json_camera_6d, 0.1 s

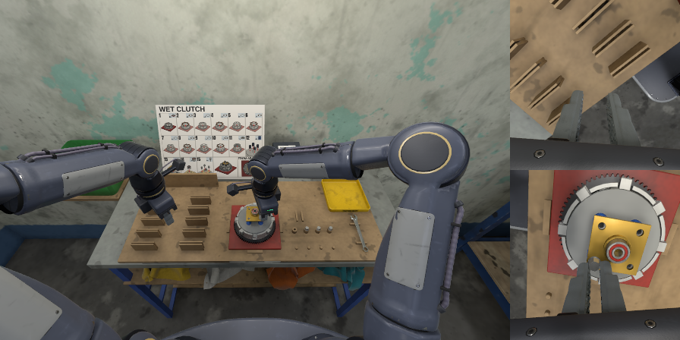R 25 140 713, 0 70 72, -27 -69 67, 9. L -252 133 649, 0 70 72, 71 51 -49, 24. Base. Camera 722, 0 -70 -72
{"right": {"position": [0.025, 0.140, 0.713], "rotation": [-0.963, 0.193, -0.187, -0.268, -0.692, 0.670], "gripper": 0.009}, "left": {"position": [-0.252, 0.133, 0.649], "rotation": [0.703, -0.510, 0.495, 0.711, 0.505, -0.489], "gripper": 0.024}, "base": [0.000, 0.000, 0.000]}

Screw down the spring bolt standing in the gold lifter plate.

{"right": {"position": [0.026, 0.140, 0.712], "rotation": [-0.998, 0.046, -0.042, -0.062, -0.722, 0.689], "gripper": 0.000}, "left": {"position": [-0.252, 0.133, 0.649], "rotation": [0.703, -0.510, 0.497, 0.712, 0.505, -0.489], "gripper": 0.024}, "base": [0.000, 0.000, 0.000]}
